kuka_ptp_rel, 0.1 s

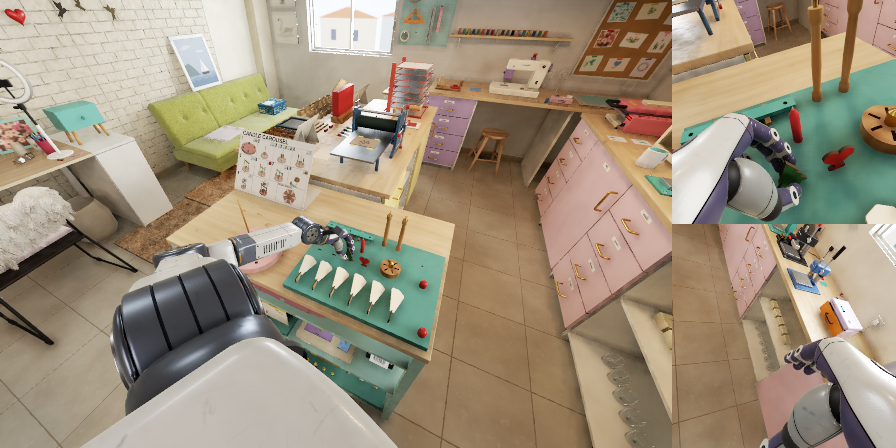R joints 102 40 -82 118 -112 102 -90, 514 -137 423, 0 0 -100, 96 -29 0, 96, tips 15 -12 123, 21 106 124, 4 106 125, -13 107 122, -28 104 102. L joints -10 56 -3 86 65 -32 27, 502 486 52, 19 -40 -90, -91 -42 0, 18, tips 15 -30 124, 23 -63 125, 7 -64 125, -10 -40 66, -21 -39 60. Torso joints 821. Head 51 42. Camera 103 65 720, 47 58 -67, 77 -63 0

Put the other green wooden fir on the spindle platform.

L: GRIP(10.4)
L: SET_thumb({thumb_x 0.0, thumb_y -1.4, thumb_z 0.0})
L: SET_index({index_x 0.0, index_y 1.9, index_z 0.0})
L: SET_middle({middle_x 0.0, middle_y 1.5, middle_z 0.0})
